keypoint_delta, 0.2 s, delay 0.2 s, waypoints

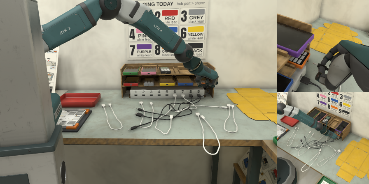R 304 292 1014, 6 88 47, 99 0 -12, 0, tips 18 36 106, 19 55 108, 7 45 63. Base. Camera 1178, -1 29 96, 100 3 0

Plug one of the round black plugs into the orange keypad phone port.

R500500501496500498505500497t503520487i504481486m500500500 B500500500
